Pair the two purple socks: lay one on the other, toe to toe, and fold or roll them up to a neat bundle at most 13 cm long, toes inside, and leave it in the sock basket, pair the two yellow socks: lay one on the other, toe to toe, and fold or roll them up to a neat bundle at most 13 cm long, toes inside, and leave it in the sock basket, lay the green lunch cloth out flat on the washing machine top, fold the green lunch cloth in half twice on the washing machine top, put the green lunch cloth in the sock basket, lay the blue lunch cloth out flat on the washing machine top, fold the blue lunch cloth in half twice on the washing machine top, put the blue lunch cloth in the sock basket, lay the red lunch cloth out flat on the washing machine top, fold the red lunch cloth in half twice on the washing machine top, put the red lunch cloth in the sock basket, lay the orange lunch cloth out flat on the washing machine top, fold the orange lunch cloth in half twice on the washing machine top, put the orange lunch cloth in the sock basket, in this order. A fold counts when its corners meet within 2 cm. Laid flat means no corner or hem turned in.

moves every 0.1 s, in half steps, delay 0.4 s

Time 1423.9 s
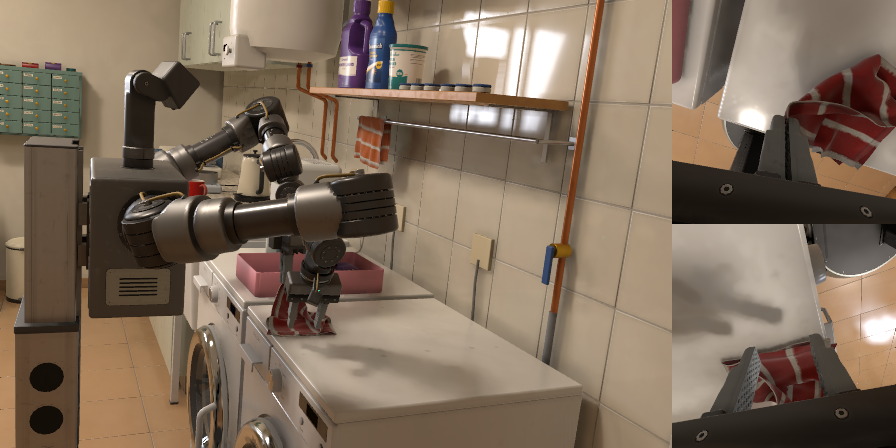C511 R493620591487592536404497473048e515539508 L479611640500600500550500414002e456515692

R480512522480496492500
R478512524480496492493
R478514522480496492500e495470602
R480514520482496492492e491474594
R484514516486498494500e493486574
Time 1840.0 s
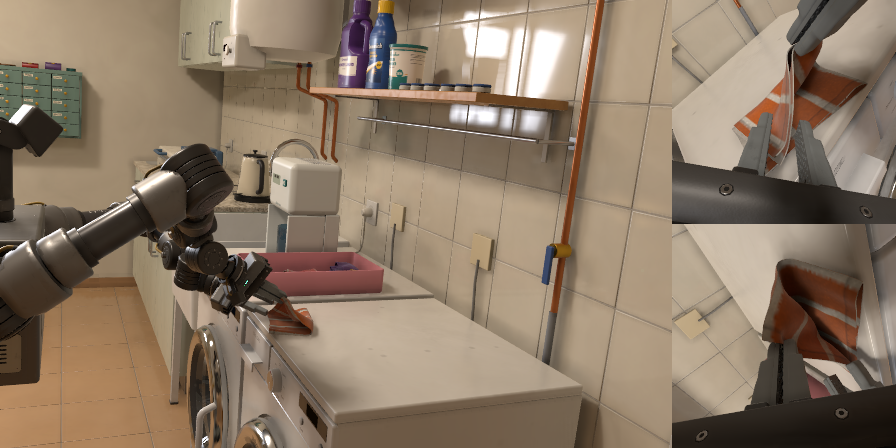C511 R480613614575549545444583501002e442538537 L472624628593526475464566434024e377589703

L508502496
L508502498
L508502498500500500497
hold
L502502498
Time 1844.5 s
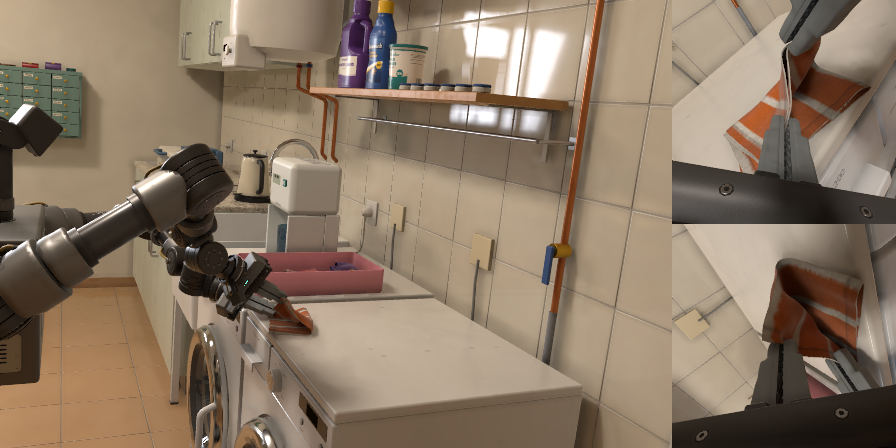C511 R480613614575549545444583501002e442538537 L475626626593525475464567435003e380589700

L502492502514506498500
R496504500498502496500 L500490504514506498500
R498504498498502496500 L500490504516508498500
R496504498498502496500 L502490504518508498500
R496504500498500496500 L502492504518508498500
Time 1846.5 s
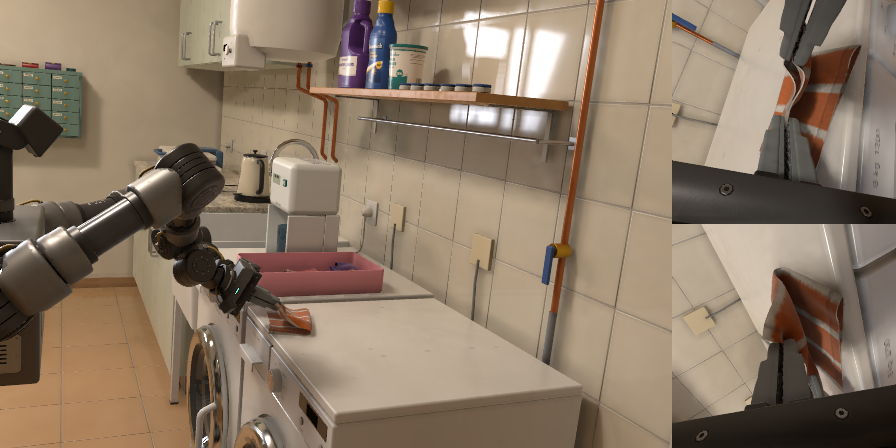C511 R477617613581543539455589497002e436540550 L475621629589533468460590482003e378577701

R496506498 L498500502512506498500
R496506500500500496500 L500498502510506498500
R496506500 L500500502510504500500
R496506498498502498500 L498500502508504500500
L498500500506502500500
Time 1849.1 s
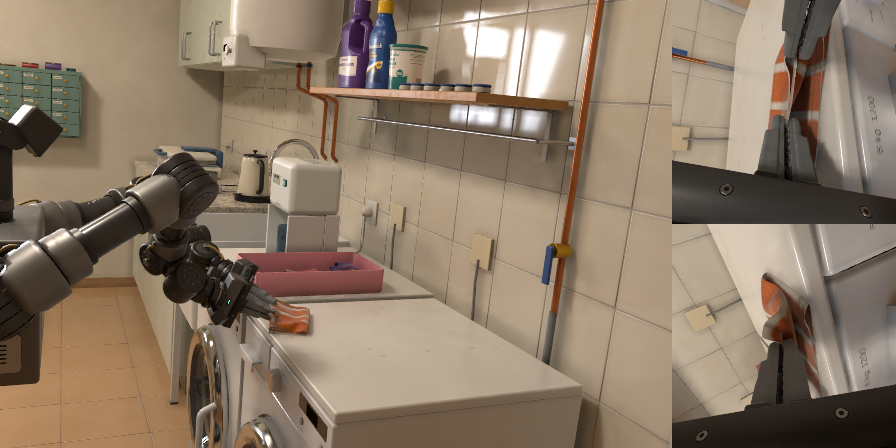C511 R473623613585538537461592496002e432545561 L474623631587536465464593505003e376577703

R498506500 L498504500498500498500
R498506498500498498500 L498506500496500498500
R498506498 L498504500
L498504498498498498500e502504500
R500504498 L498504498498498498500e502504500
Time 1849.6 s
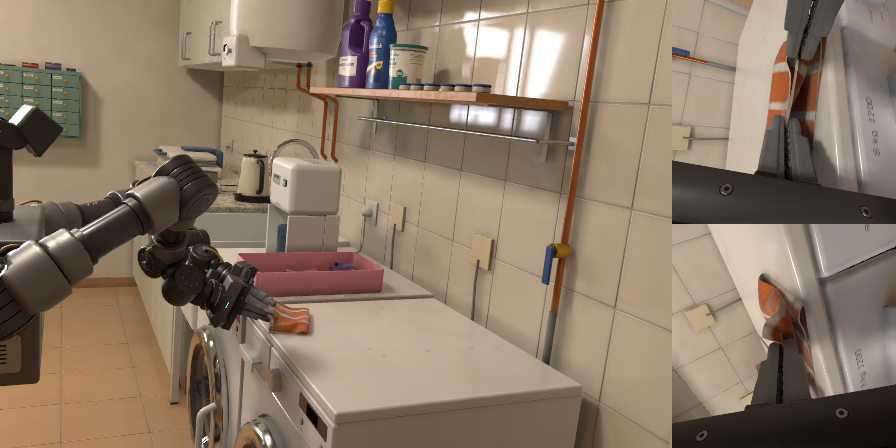C511 R473625613585537537461592496002e432547562 L473625631587534465465594503003e375579703

R500504498 L498504498e500506500
R498504500 L498506500498500498500e498512502
R498502500 Le498510502
R498500500500498498500 L500500500498500498500
L500500500498500498500
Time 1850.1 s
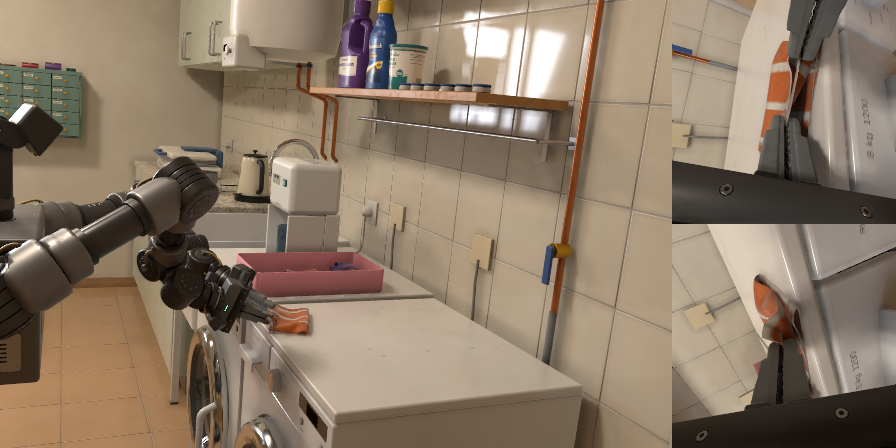C511 R473626613585537538462592495002e432548563 L473626630588532464466594500003e375581704

L500500500
hold
R500500498
hold
hold
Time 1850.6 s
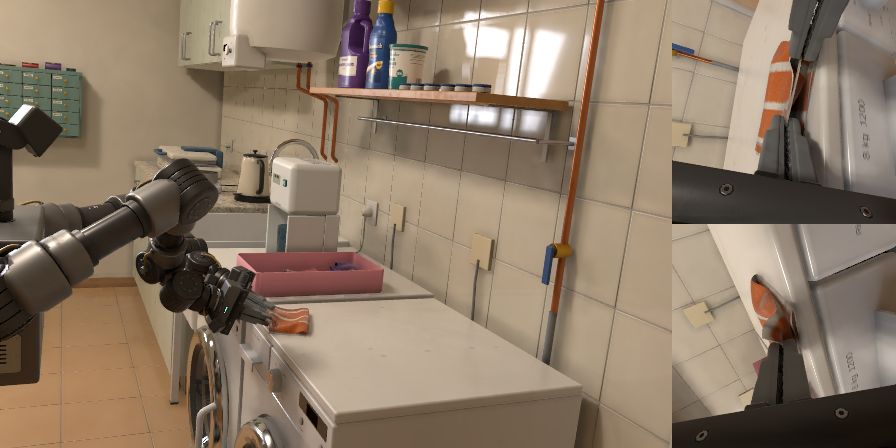C511 R472627613585536539463593495002e432548563 L473626630588530464467595499003e375583704

hold
L500500500500498500510
L500498498500498500504
L500498498500500500506
L500496500
L500496500
L502496500500500500508
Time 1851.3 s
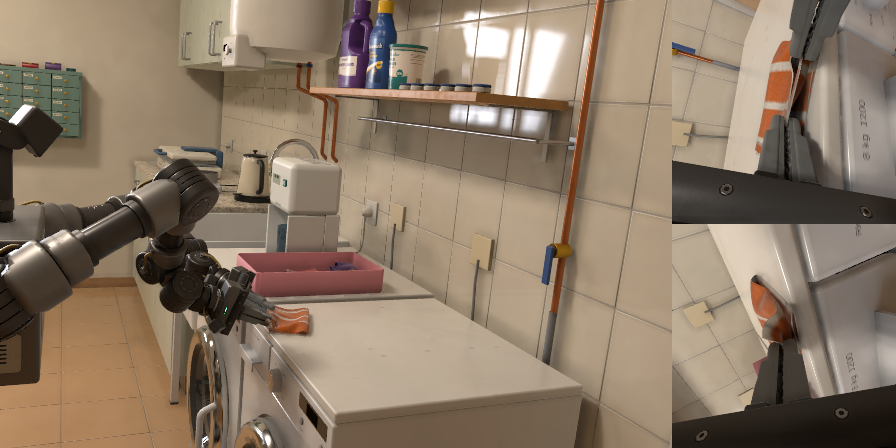C511 R472627613585536539463593495002e432548563 L473626630589530465467595498009e375583704

L502496498500500500509
L500496500
L498494500500500500504
L498494500
L500494500500500500504
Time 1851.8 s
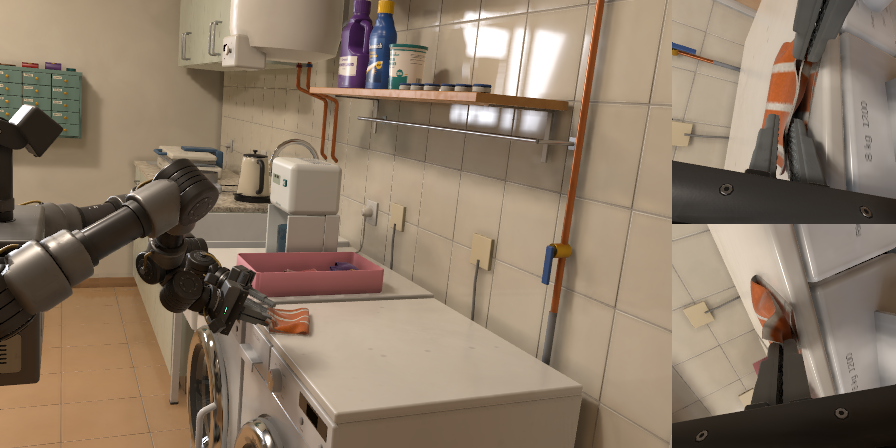C511 R472627613585536539463593495002e432548563 L473626630588530464467595498017e375583704

hold
L500496500
L498498500500498500500
L496498500498496500500
L494500500498496500500
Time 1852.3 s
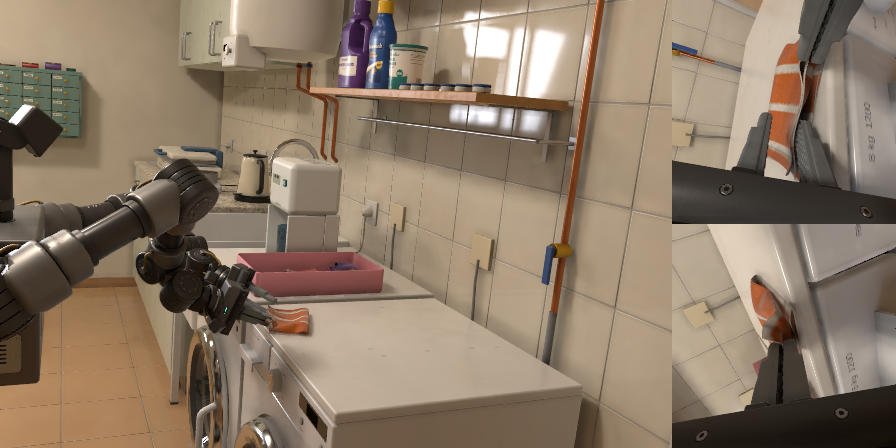C511 R472627613585536539463593495002e432548563 L473624630588530464467595498025e375582704

L494500500498494500503
L492500500496494500500
L490500498496492502504
L490500500496490502500
L490498498496490502500
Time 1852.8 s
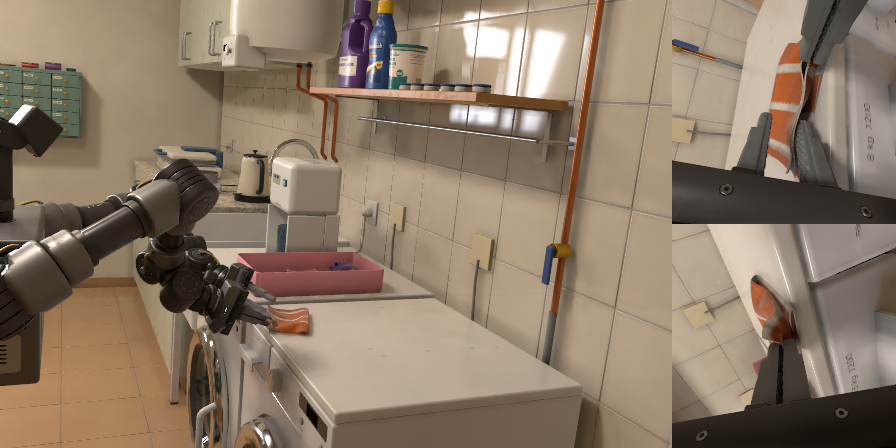C511 R472627613585536539463593495002e432548563 L472624631590529467468595496025e375582704

L490500500498492502500
L490498500498492502500
L490500500498492502500e504490496
L490500500498490502500e506490494
L492502502500490502500e506488494
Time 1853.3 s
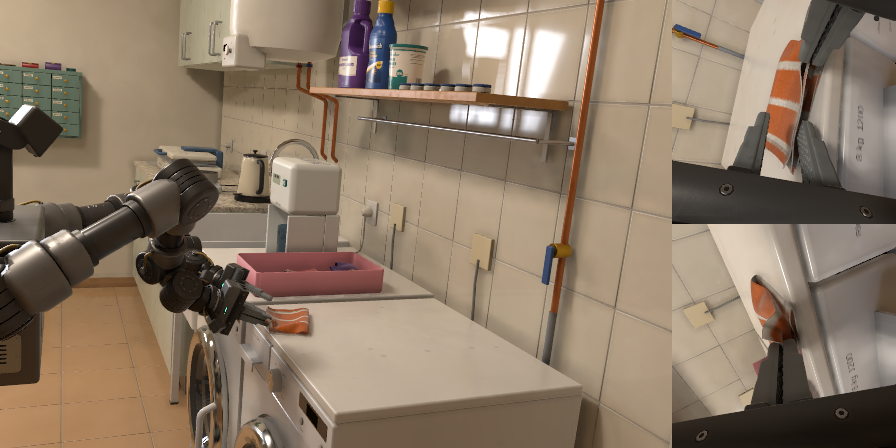C511 R472627613585536539463593495002e432548563 L470624630591530472467594491029e375582704

L492500502500490502500
L492500504502490502500
L490502502502490504503
L490502502504490504500
L490502504504490504500
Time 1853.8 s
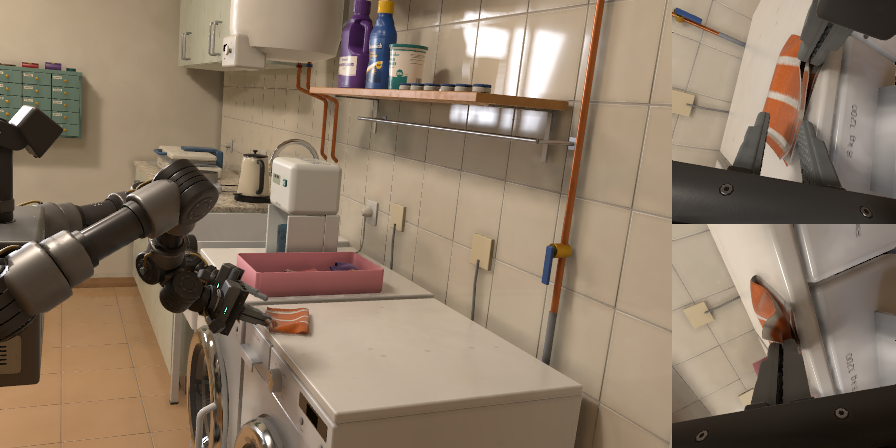C511 R472627613585536539463593495002e432548563 L467624631593531480466593487029e376579703

L490502504504490504500
L490502504504490504500
L492502504504490504500
L492502506504490504500
L492502504504490504500
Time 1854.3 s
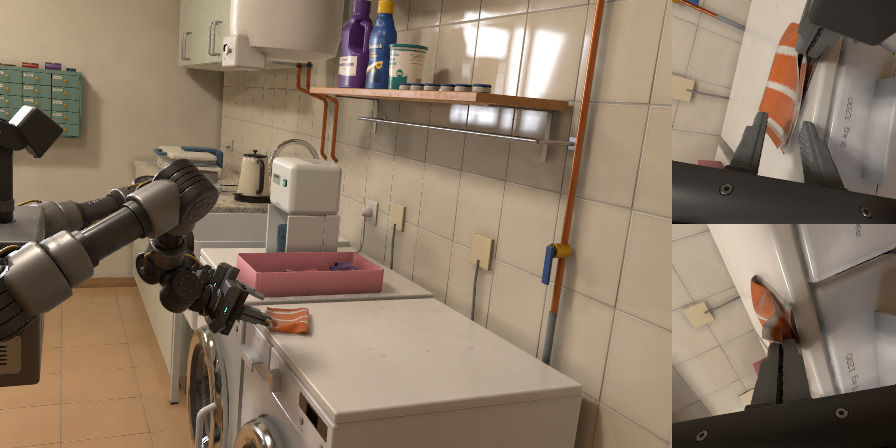C511 R472627613585536539463593495002e432548563 L465625632593534488464592486032e379574700

L494500504502492504500
L496500504502494504500
L496500504502494502500
L496502502502496502500
hold
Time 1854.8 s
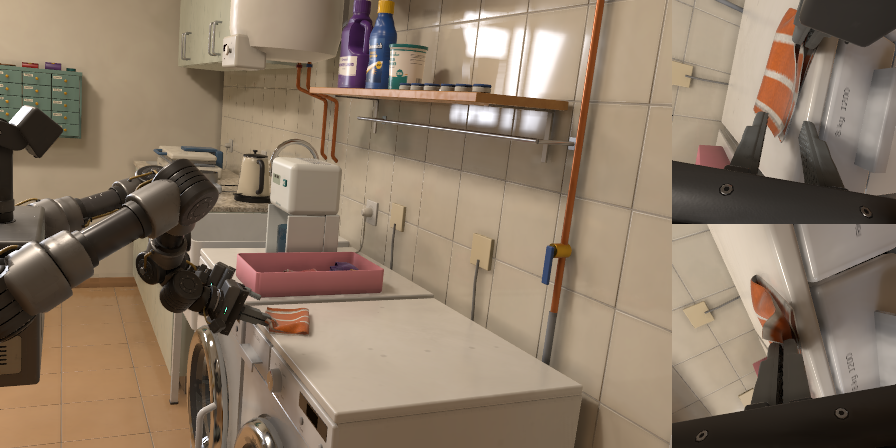C511 R472627613585536539463593495002e432548563 L463625633593537497463592486032e383566693

hold
hold
R500500500500500500510
R500500500502500500505
R502498500500500500507
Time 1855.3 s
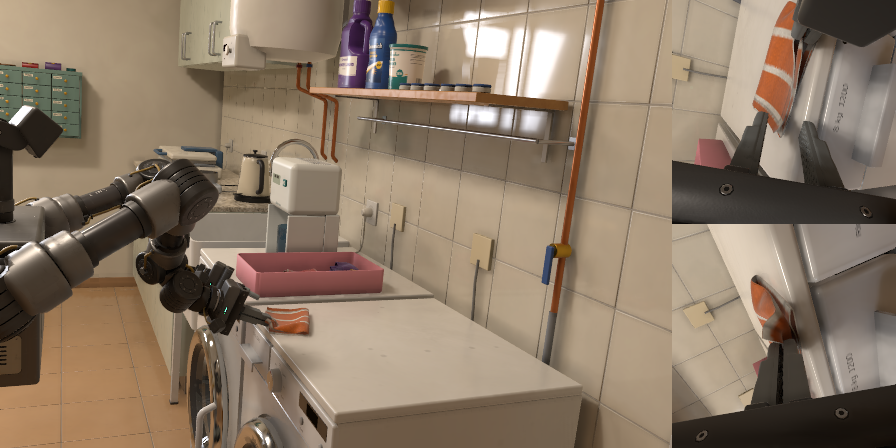C511 R472627613585536539463593495002e432548563 L462625633592539499462591486032e385562690

R502496500500500500500
hold
R500496500500500500504
R500496500500500500508
R500496500
R500496498500500500504
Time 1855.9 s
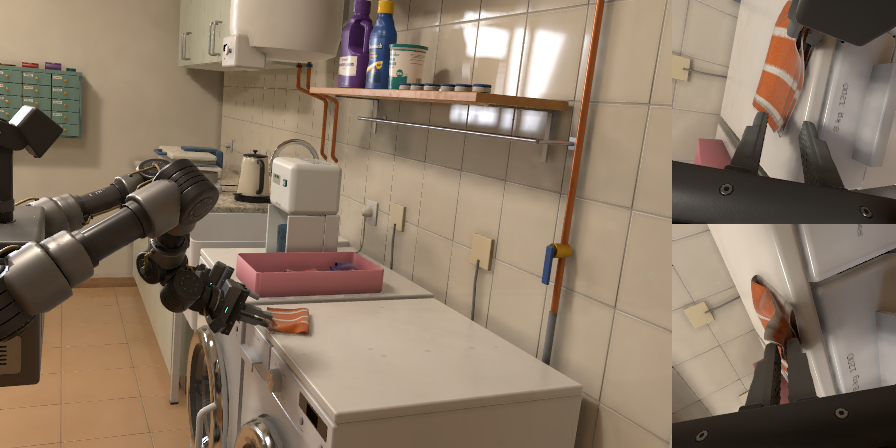C511 R473626613585536539463593495008e432548563 L462625633592539499462591486032e385562690

R500496498
R498496498500500500504
R498496500
R498496500
R498498498500498500500
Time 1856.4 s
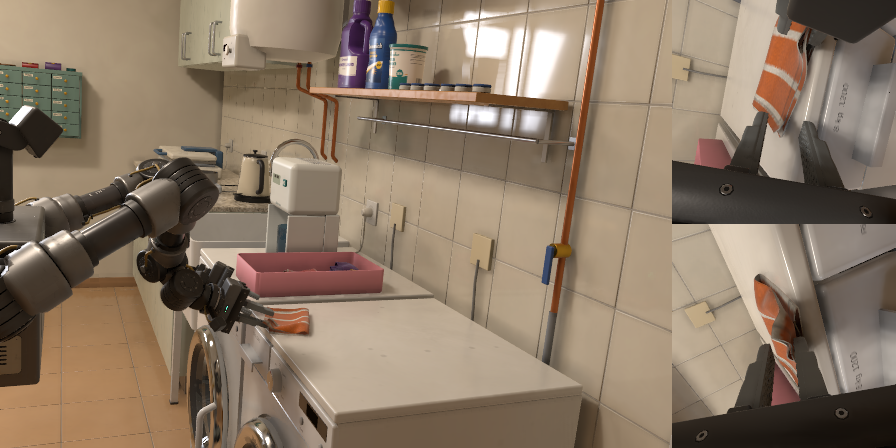C511 R473625613585536539463593495020e432547562 L462625633592539499462591486032e385562690

R498498496500496502500
R498498494500494502500
R496498492498492502503e508486484
R492500492498492504500
R492498492498490504500
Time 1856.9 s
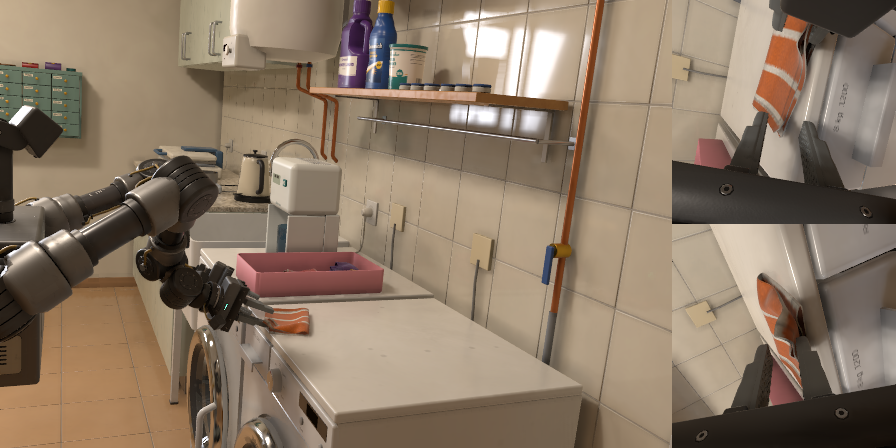C511 R472625612584536540463593495024e432546561 L462625633592539499462591486032e385562690

R494500492498490504500
R496500492498490504500
R494500492498490504500
R492500492500490504500
R494500494500492504503
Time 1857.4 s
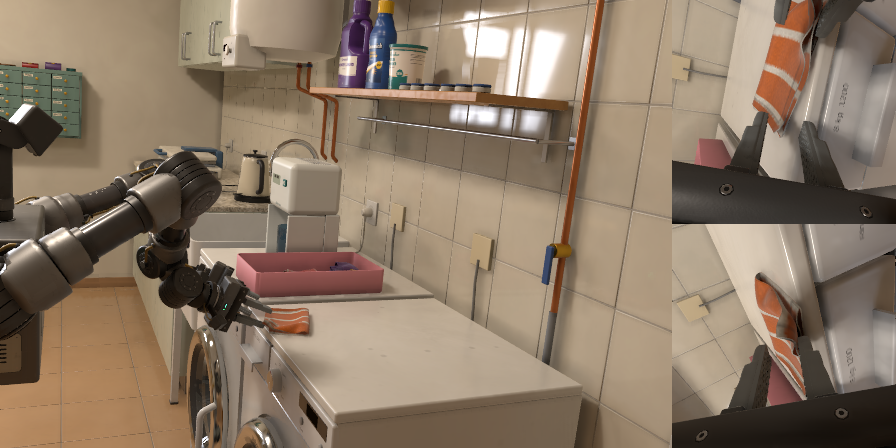C511 R471624611580539545461591491027e435543555 L462625633592539499462591486032e385562690

R496500494500492502500
hold
R498500498
hold
hold
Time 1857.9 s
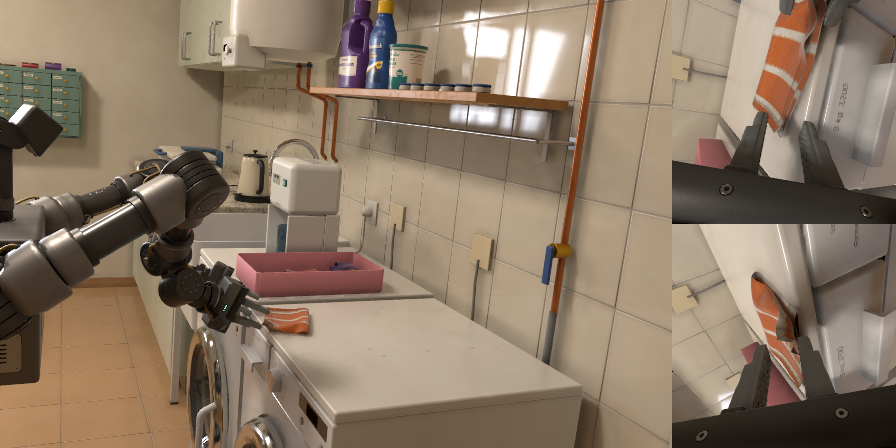C511 R470624609575542551459590487028e440543547 L462625633592539499462591486032e385562690

hold
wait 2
R498500498496498498500 L500498500500498502497
R496500496492498496500 L500498500500498504500
R492500494488498494500 L502494500502496508497
R490500496486498490500 L502494500500494510495
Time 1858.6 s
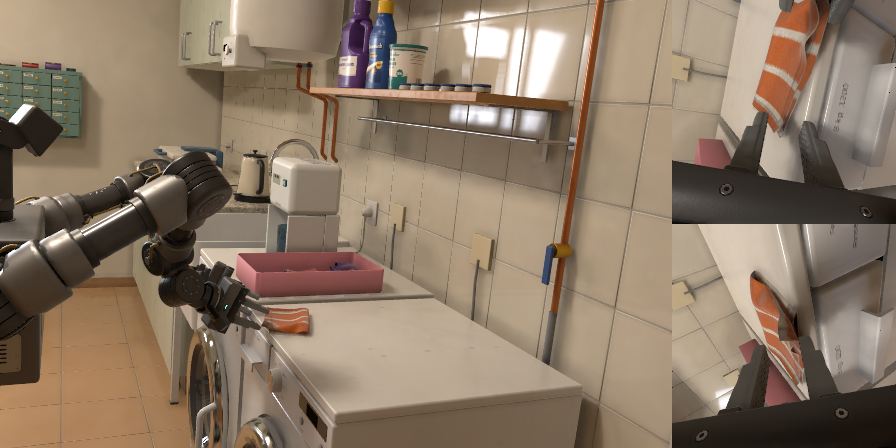C511 R469624608574542552459590486030e441543546 L462625633592539499462591486032e385562690

R492500496484496488500 L502490502500492512500
R494500496482496488500 L502492502500492516497
R496498494482496488500 L504490502500492518500
R498500496482496488500 L504490502500492518500
R500500496482496486500 L502492502498492518500
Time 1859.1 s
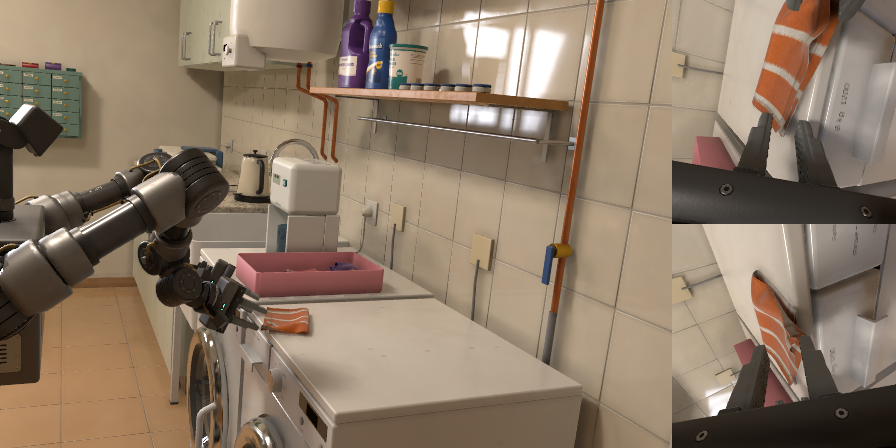C511 R468624608576542550464591478030e437541551 L462624633590544502457589485024e388555684

R500500496480496486500e474496528 L504494502498492518495
R500498494478496484500 L504496502498494516500
R500498496480496484500 L502498502498496514500
R500500496480496486500 L502500502496498514500
R502500496480496486500 L506500502496500512496
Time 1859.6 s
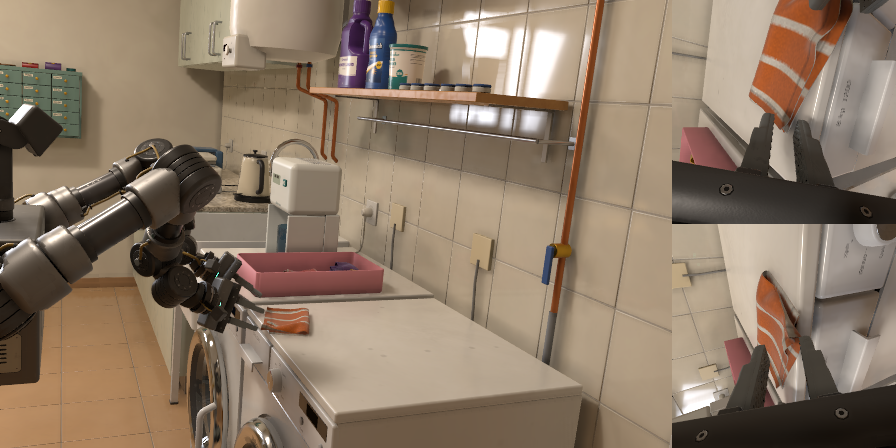C511 R467625606578542546475589462030e432540556 L463622634582557508445582481016e388546677

R502500496484496488500 L508500502496500512500
R500500496486498490497 L506502502496500512500
R500500496490498494500 L508502502494500512500
R500500498494498496500 L508502504494500512500
R502500500498500498500 L510502506496500512500
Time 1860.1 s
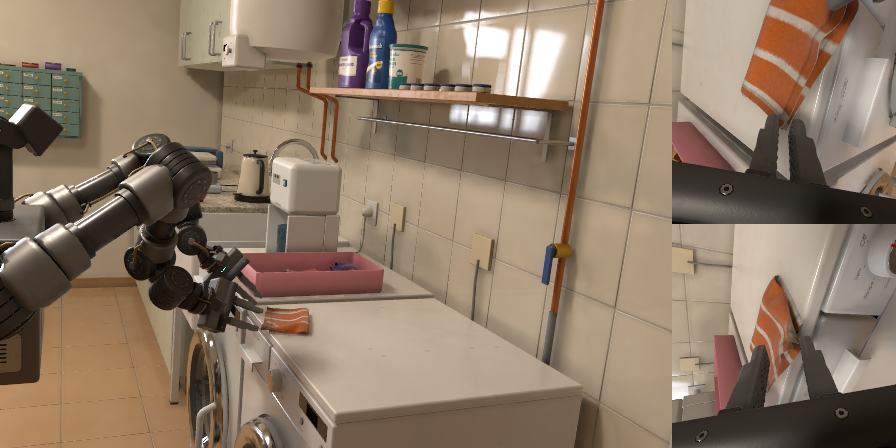C511 R467624605582539542488583445030e428541562 L464622635574566508436574478012e387545677

R502502502 L510502504496502512497
R504502502 L510502504496500512500
R506504502 L510502504496500510496e502498494
R508504504 L510502504496500510500
R510504504 L510502504496500510500
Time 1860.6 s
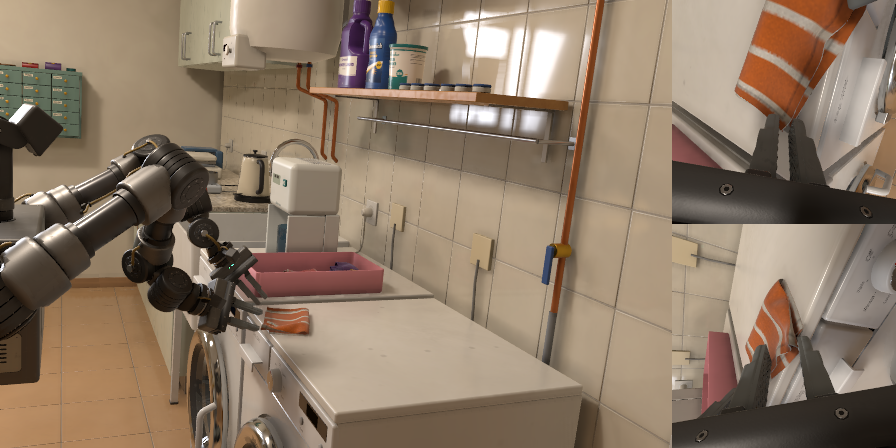C511 R468624605583538541492580440027e427541563 L466622636568574506430567475012e387546677

R510504504 L508502504496500510500
R510506504 L506502504498500508495
R508504504 L506500504498500506500
R506502502 L506500502498500506500
R504502502 L504500502
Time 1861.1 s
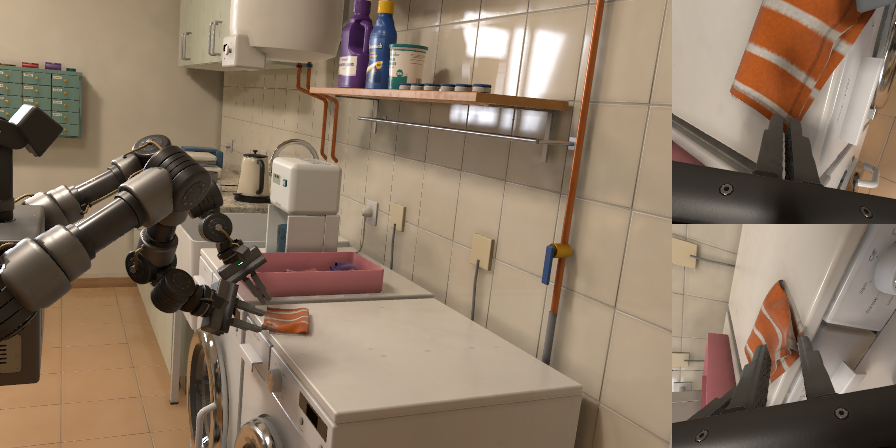C511 R470625606583538540492580440027e429543562 L469623637559580502423558472005e388546676

R504502502
hold
L500500500
hold
hold
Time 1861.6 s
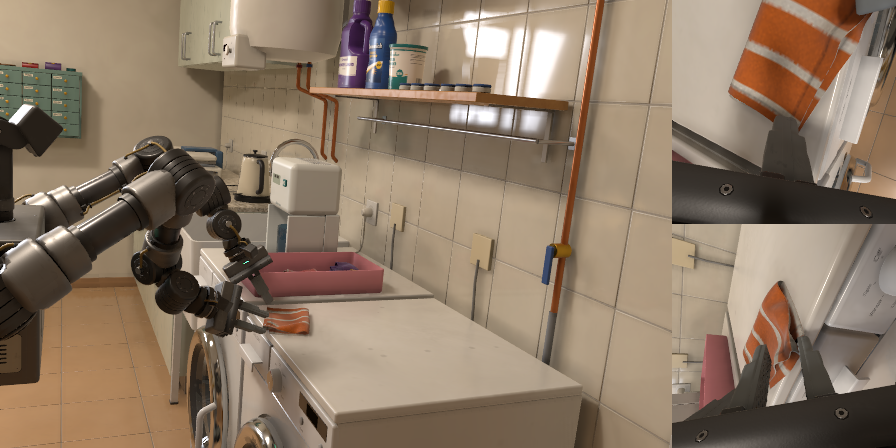C511 R471626607583538540492580440027e430544561 L470623637555583501420553472000e389546676

L500502500500500502500
L500504500
L500506500500500502500
L498506500498500502500
L498508502498500504500
L498510502
L498510502500500502500
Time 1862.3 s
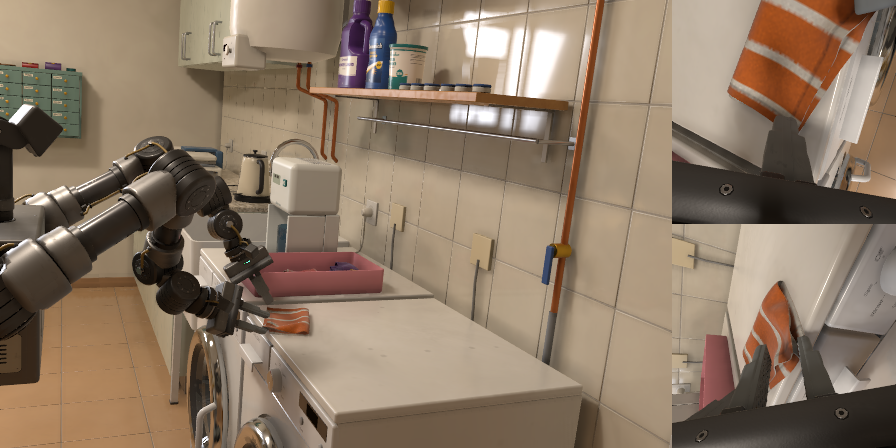C511 R472626607583538540492580440027e430544561 L471624637555584501420553472000e389547676

R500500500500500500495 L498508500
L500508500
R500500500500500500491 L500508500
R500502498 L498508502
R500502498500500500497 L498508502
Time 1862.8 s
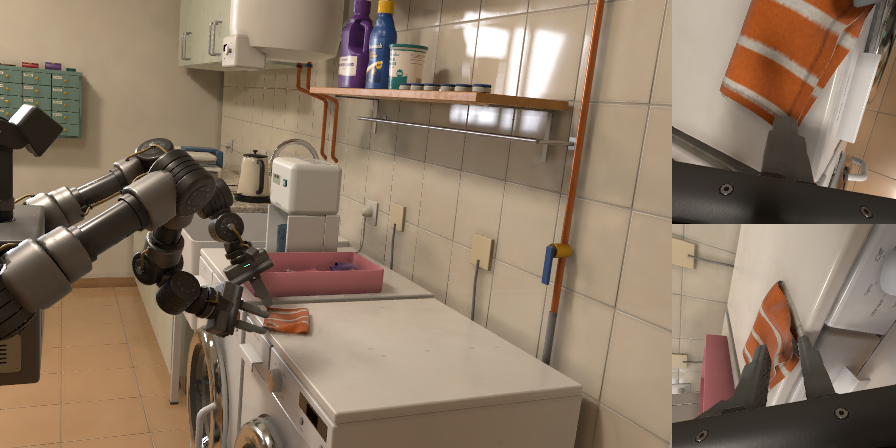C511 R472627607583538540492580440027e430544561 L470626638553585500419551471000e390548676

R498502498 L498508502
R498504498500500500496 L498506500
R500504496 L498506500
R500504496 L498504500
R500502496 L498504500
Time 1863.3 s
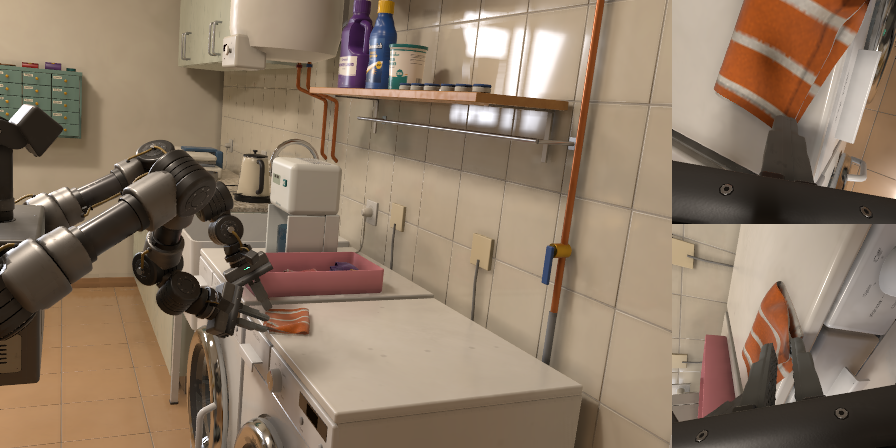C511 R472627607583538540492580440015e430544561 L470628638553585500419551471000e390549677

R500504498500500500496
R500504498
R500502498500500500497 L500500500
R500500498
R500500498500500498505
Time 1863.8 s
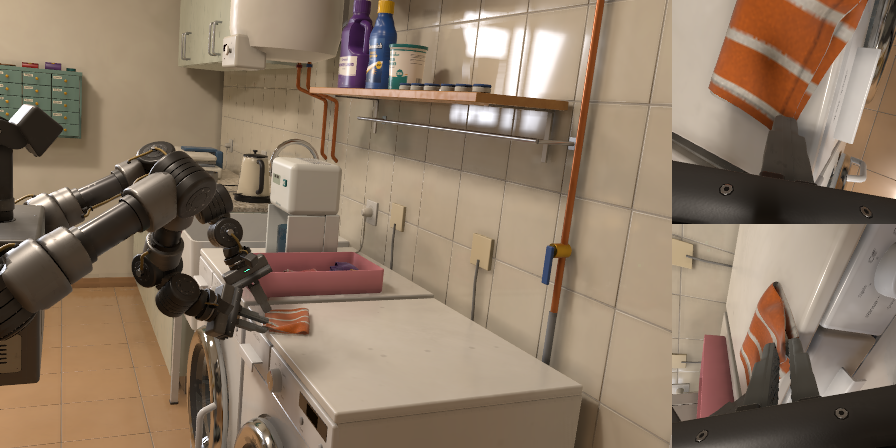C511 R471628606583538540492580440005e431545562 L469630638553585500419551471000e390550677

R500500498500500500495
hold
R500500498500500500500
hold
hold
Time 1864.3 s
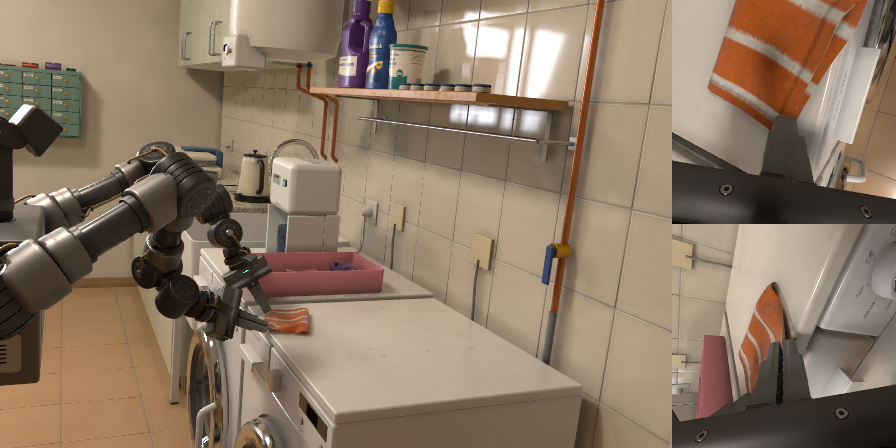C511 R471628606583538540493580440004e431545562 L469630638553585500419551471000e390550677

hold
hold
hold
hold
hold
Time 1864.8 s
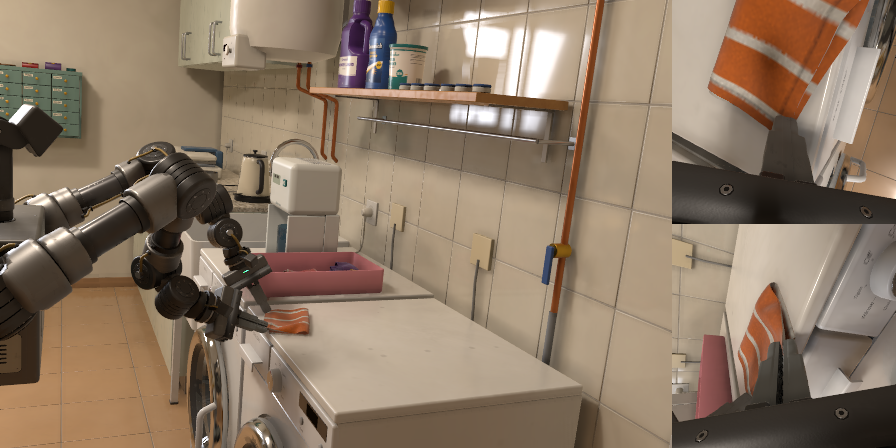C511 R471628605583538540492580440002e431545562 L469630638553585500419551471000e390550677

hold
R500498500502500502500
R502498500506502504500
R502498500510502504500
R500500500514502504500
R500498500516502506500e502498496
R502498500516504508500
R504496500518504508500
R502498500520504508500
R502498498520502508500
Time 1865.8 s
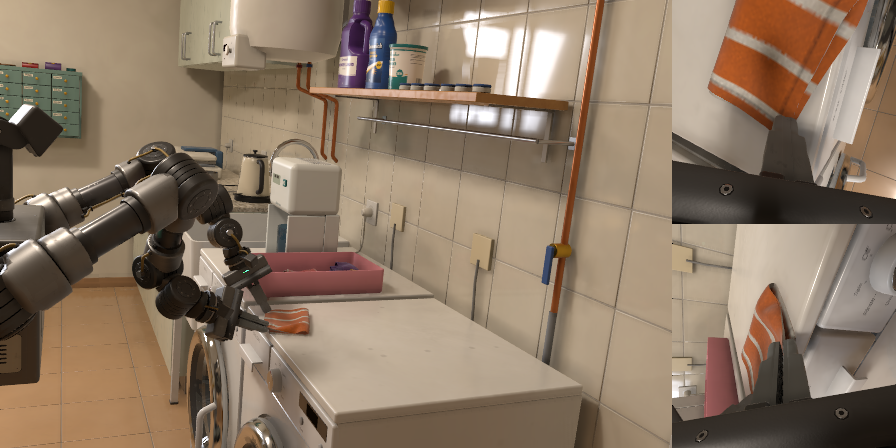C511 R472628605583537542489584447002e432545561 L469630638553585500419551471000e390550677

R502498498520504508500
R502496500518504508500
R502498500518504508500
R502498500518502508500
R502500500518502508500
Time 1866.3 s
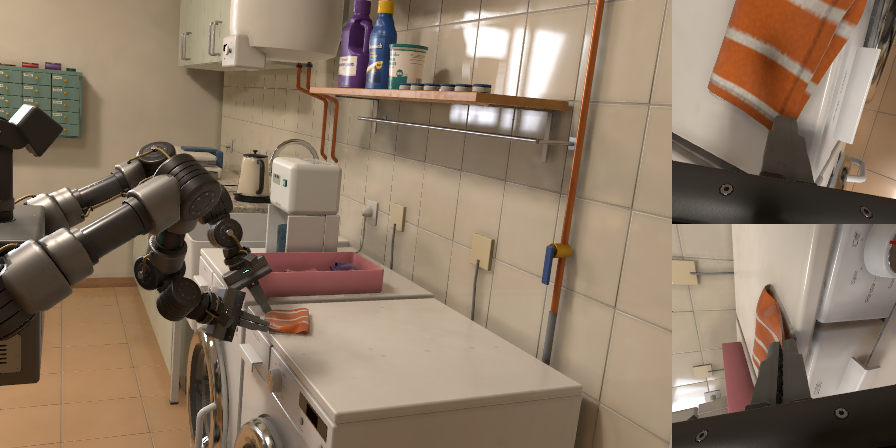C511 R472628605581536546482590461002e434546558 L469630638553585500419551471000e390550677

R502498500516502508500
R500498500518504508500
R500498500518504508500e502500498
R500498500520504508500
R502496500520504508500
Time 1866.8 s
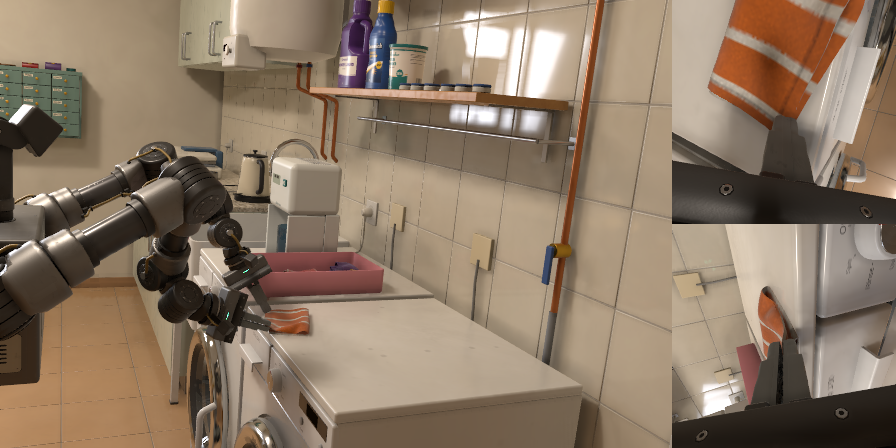C511 R473627605580534549474594477002e437546556 L469630638553585500419551471000e390550677

R502498498520504508500
R502498500518504508500
R502498500516502508500
R500498500516502508500
R500500500514502506500
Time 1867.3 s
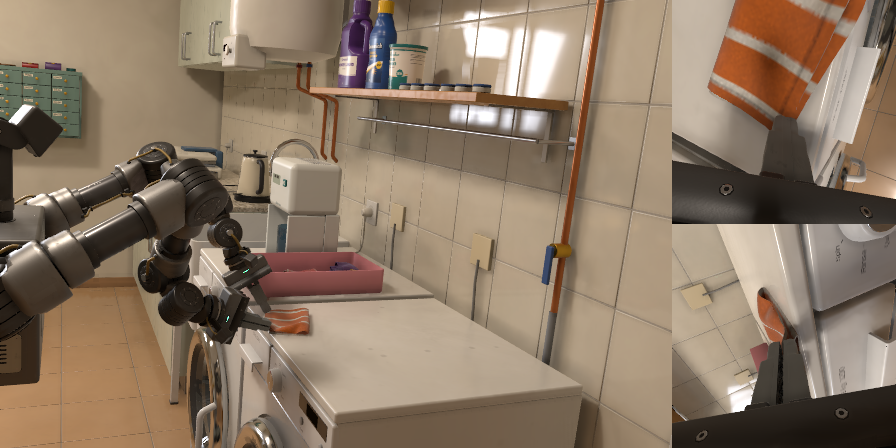C511 R473627605580532552467594493002e438547555 L469630638553585500419551471000e390550677

R500500500512502504500
R502498500508502504500
R500498500506502502500
hold
R500500500
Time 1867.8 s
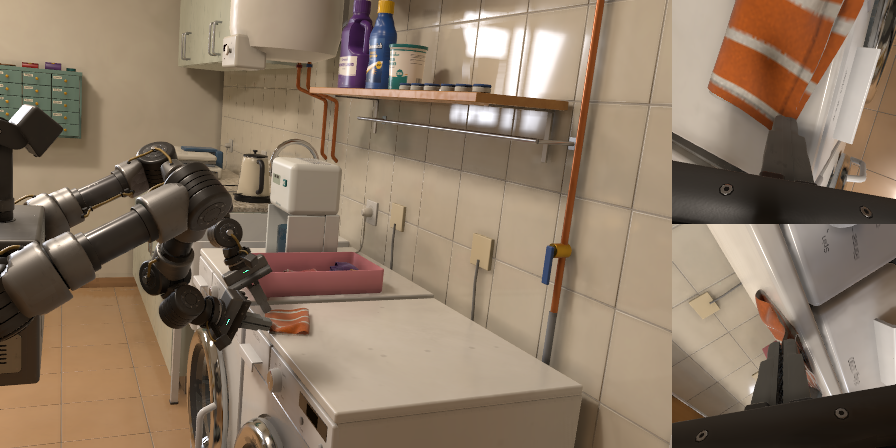C511 R473626605579529554461592507002e440549554 L469630638553585500419551471000e390550677

hold
hold
hold
hold
R498502500
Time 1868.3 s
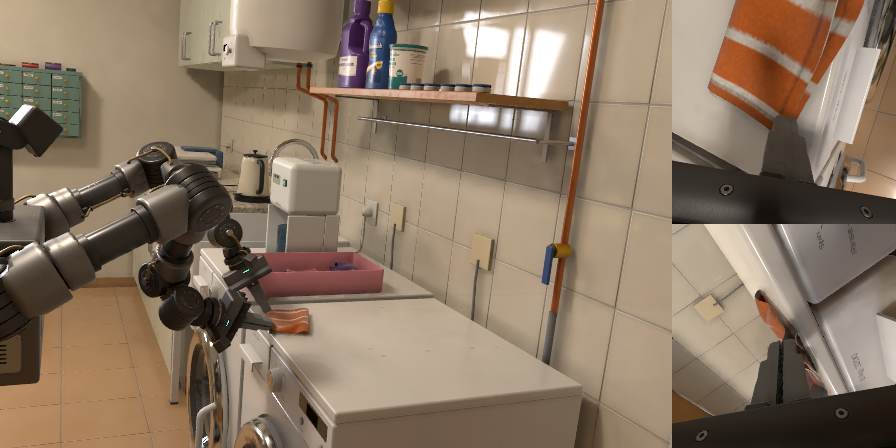C511 R473626605579528555460591510002e440549555 L469630638553585500419551471000e390550677

hold
R498504500
hold
R500502500500500500510
R500500498498500500505
R500500498498500500507
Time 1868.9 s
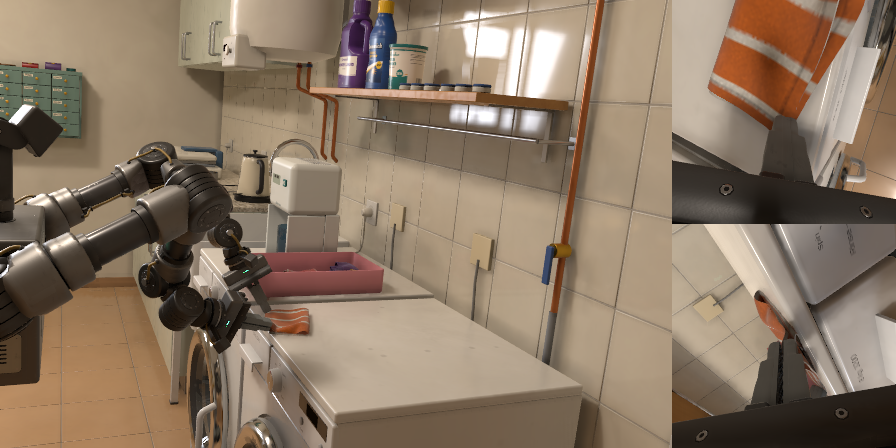C511 R473626605579528554460591510002e439550555 L469630638553585500419551471000e390550677

R500496500496498500500
R500496500494498498509
R502494498492498498500e500484488
R500494500490498498504
R502494500492498498500
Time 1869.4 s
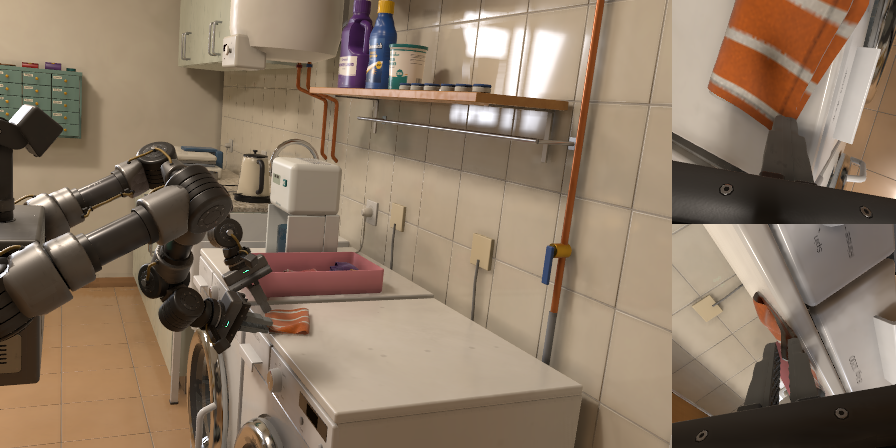C511 R473627605579529554460591509004e440550555 L469630638553585500419551471000e390550677

R500498500492498500500
R500498498492498500500
R496496498494498500504
R494498498494498500500
R492498500492498502500
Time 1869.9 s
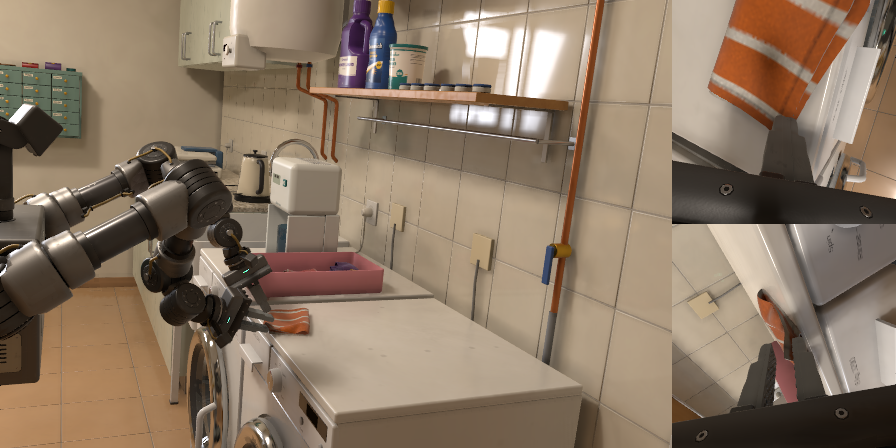C511 R474626605578531554462592503017e440547552 L469630638553585500419551471000e390550677

R492500498492498502500
R490498498492496502503
R488500498494496502500
R488498498494498502500
R488500498494498502500
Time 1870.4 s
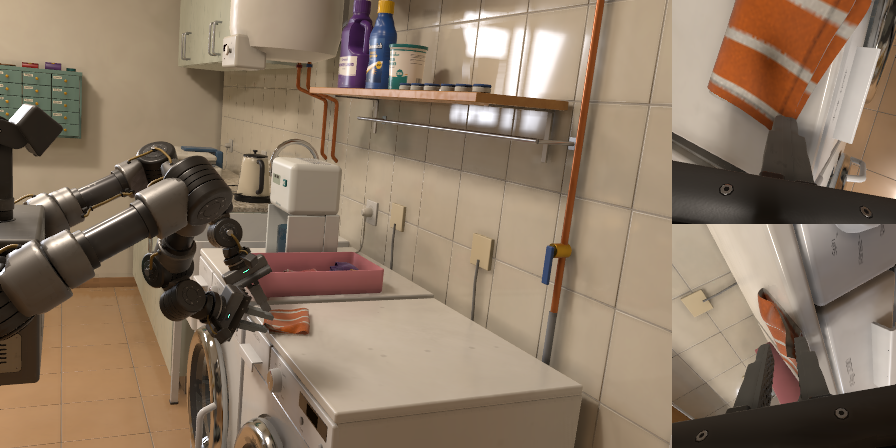C511 R473625605577535553461592495021e440544549 L469630638553585500419551471000e390550677

R490498498494498504504
R492500498494498504500
R492500496
R494500498496498500500
R496500500
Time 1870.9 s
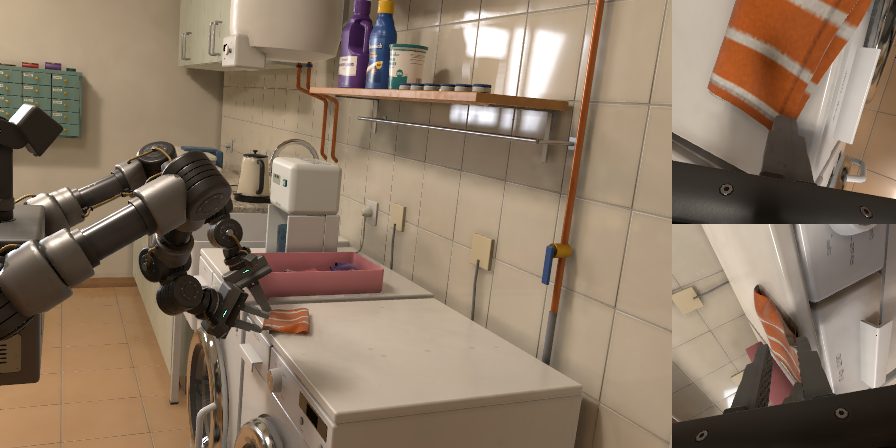C511 R470625604576539552460591490024e440543547 L469630638553585500419551471000e390550677

R498500500
hold
hold
hold
R500498500500500502500
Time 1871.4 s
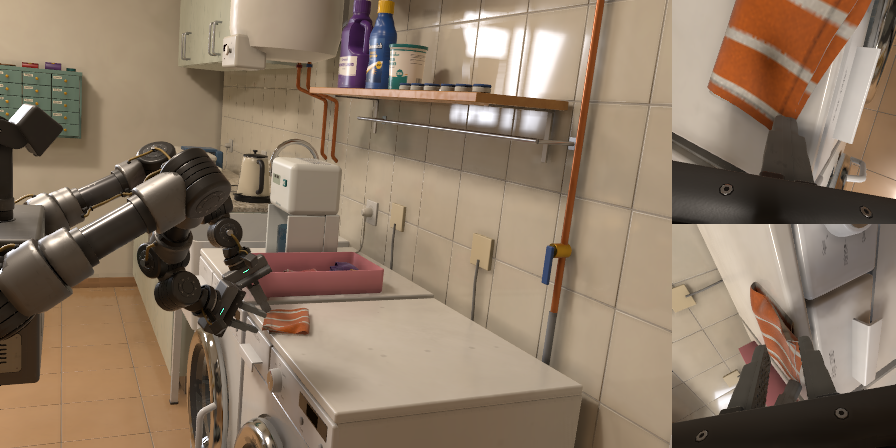C511 R468625604574542552459590486028e440541546 L469630638553585500419551471000e390550677

R500496500498500504496
R502492498498500506500
R502490498496502506493
R502488498496502508500
R502488498496502510497
R502488498494502512500
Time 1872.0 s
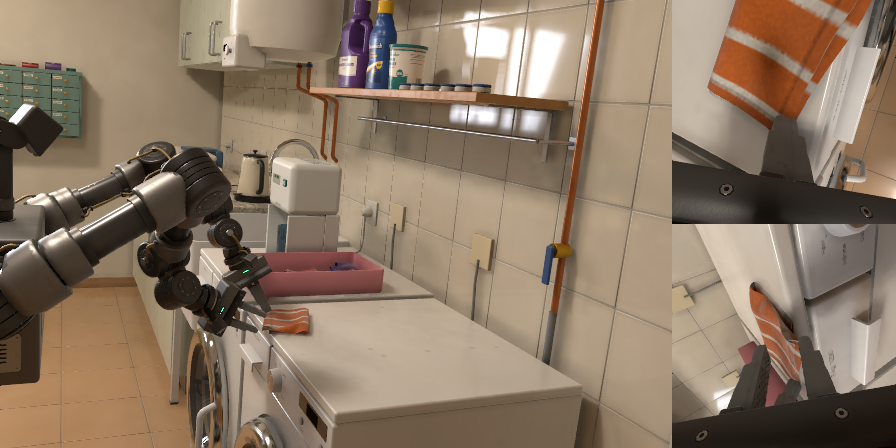C511 R468625604573544552457589485025e441540543 L469630638553585500419551471000e390550677

R504490498494502512497
R504492500494502512500
R502494500496502512500
R504498500496502512500
R506500500496502512496e502496482
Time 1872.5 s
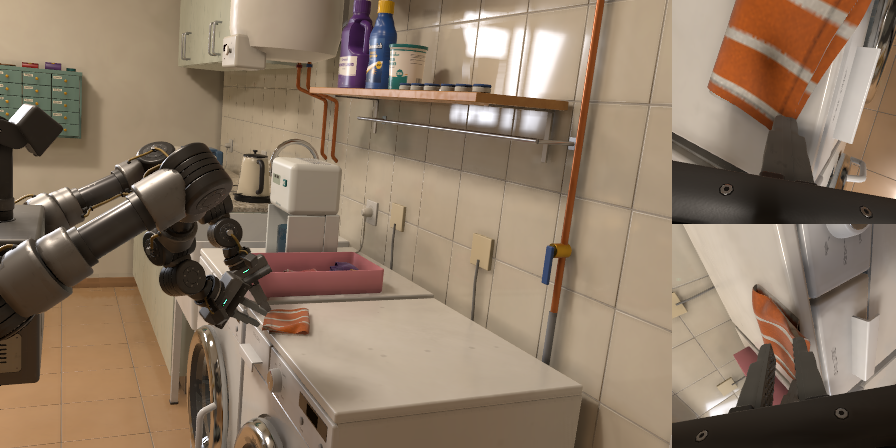C511 R469622603571551549451585483018e442538537 L469630638553585500419551471000e390550677

R508504502496504514500
R510502502496504514500
R512504504496504516500
R516504504494504516497
R516502504494504516500
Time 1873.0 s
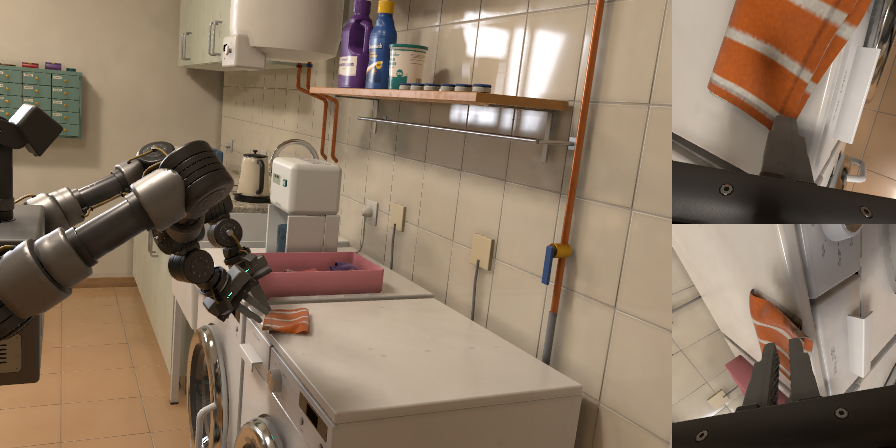C511 R470621603565561545441578480011e443536531 L469630638553585500419551471000e390550677

R514502506496504516500
R514502504496504514500
R514502504496506514500
R512502504496506514500
R508502504496504514493
